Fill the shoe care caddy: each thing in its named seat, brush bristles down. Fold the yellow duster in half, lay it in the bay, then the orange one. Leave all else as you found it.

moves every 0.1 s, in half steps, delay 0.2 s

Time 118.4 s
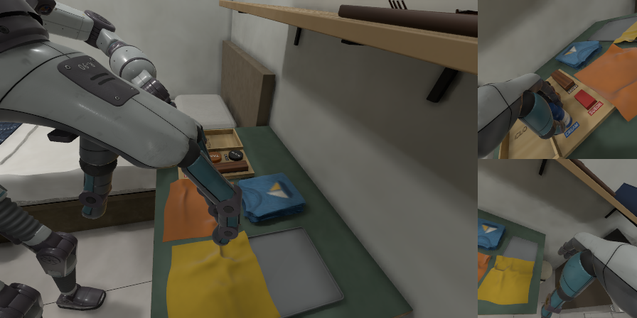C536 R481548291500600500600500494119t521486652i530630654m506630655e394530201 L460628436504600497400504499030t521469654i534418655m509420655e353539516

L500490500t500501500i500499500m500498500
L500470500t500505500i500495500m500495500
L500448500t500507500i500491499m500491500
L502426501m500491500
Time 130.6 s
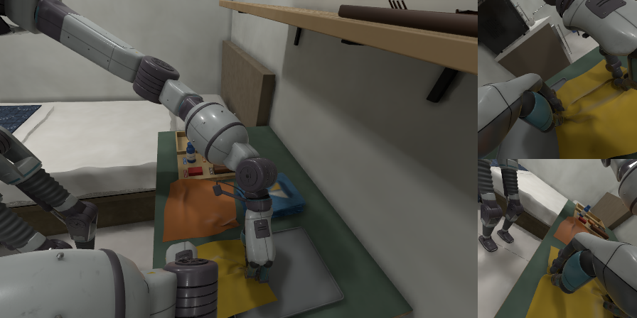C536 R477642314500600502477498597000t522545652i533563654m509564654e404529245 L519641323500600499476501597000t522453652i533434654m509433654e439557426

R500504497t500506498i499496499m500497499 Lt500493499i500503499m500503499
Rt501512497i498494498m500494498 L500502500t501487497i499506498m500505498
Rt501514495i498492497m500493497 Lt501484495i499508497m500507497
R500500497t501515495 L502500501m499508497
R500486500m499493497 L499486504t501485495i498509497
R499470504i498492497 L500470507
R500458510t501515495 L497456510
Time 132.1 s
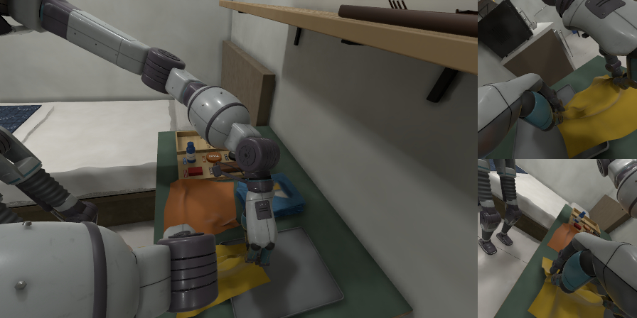C536 R476629317500600501476499597000t522545652i533563654m509562654e402523242 L518628326500600499477501597000t522451653i534434655m509435654e442552436

Rt501516495
Ri498492497
R500482500 L498482499e507484508
R502452501i498491497m499493497 L498454499
R504424501 L497424500
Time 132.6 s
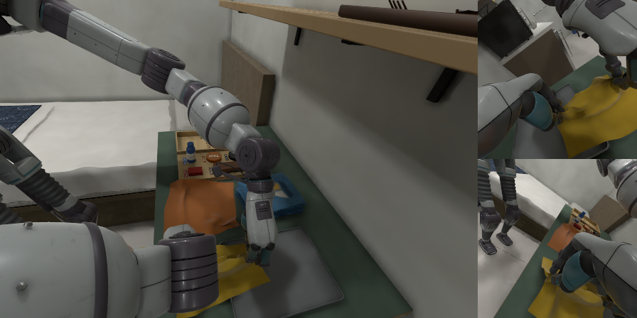C536 R476627317500600501476499597000t522545653i533562654m509562654e402523242 L518626326500600499476501597000t522451653i533434655m509435654e443551437

R502412501t502517495 L494412501
R502406501m499493496e490456487 L496406502
R501402506 L498404503e517448523
R501404516i497491496m499492496 L496408515e515448534
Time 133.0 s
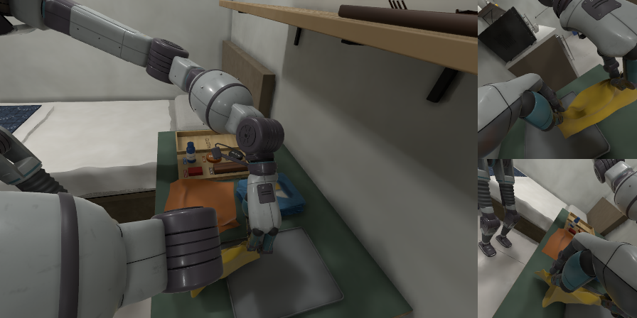C536 R477610317500600501476499597000t522545653i534562655m509562654e399515239 L517610326500600499476501597000t522451653i533434655m509435654e446543442

R497406533 L496408532e512452547
R491420561 L491422558e505464569
R487438586t502517494 L487438586e498474592
R484462606 L485462609e487486609
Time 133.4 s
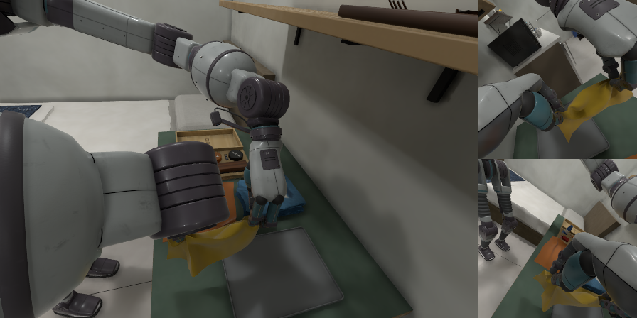C536 R476592323500600501476499597000t522546653i533562655m508561654e398507238 L516591332501600499477501597000t522451653i533434655m509435654e448533452

R483484618 L483484621e480498615
R482496622 L483498625e473504615
R481500624 L481502624e467504613
R481498624 L481500624e460502608
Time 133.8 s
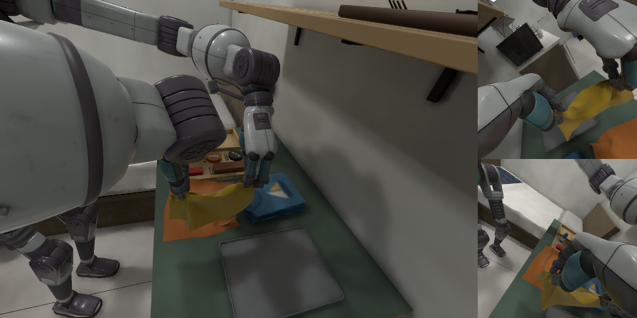C536 R472587347500600501476499597000t522546653i533563655m508562654e407504245 L512586356501600499476501597000t522451653i533434655m509435654e445532475

R479498623 L480502625502498501500e456502604
R479500623 L479502627e452502602
R481502624 L479502627e449500597
R481500624501498498500 L480502625e445498592
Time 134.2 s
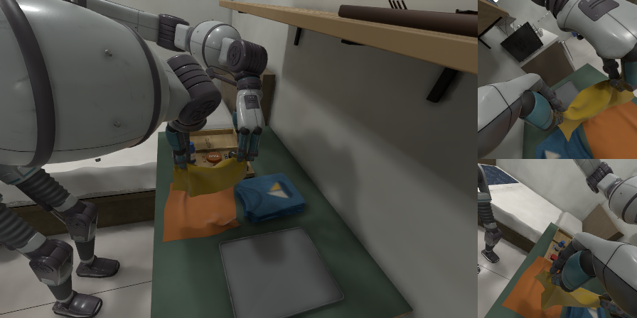C536 R468586372500600501476499597000t521546653i533563655m508562654e420502257 L508586381501600499475501597000t522451653i533434655m509435654e436532497

R481498624i498490496 L481502624e443496588
R479500623 L480504625e441496584
R479502623 L480502625e438496578
R484496623 L481496624499500502500e436490574
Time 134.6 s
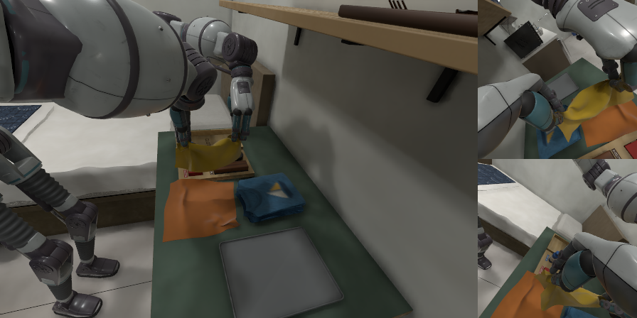C536 R464587398500600500475500597000t522546653i534562655m508561654e432500274 L503587407501600499475501597000t522451653i533434655m509435654e424531516

R481500624 L481500624e435490569
R479502623 L480504625e436492564
R481500624 L481500624e434490560
R482500622 L479500623e435488556
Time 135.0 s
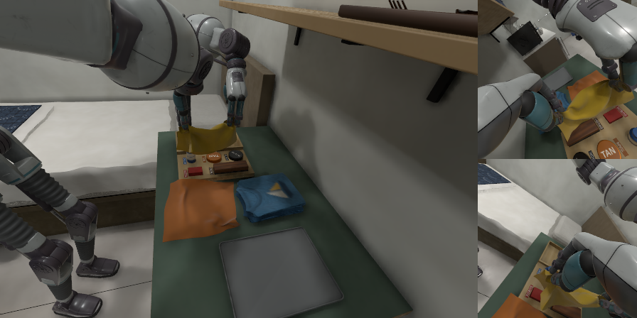C536 R459586423500600500475500597000t522546653i534562655m508561654e442497295 L499586433501600499475502597000t522451653i533434655m509435654e410530531

R482500622 L479500623e436488551
R482504622 L481504624e438488545
R482512622 L481514624e441488541
R483524621 L481524621502498501500
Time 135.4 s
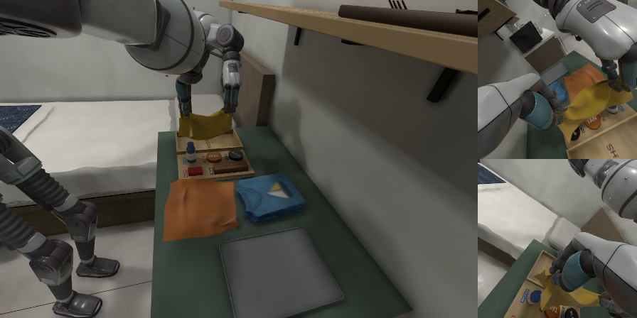C536 R455587449499600500475499597000t522546653i534562655m508561654e449496319 L495587458501600498475502597000t522451653i533434655m509435654e396527542

R483538618 L480538618
R484544613501498498500 L483542615
R485550612e498578599 L482548612
R485552612e490622586 L482552612
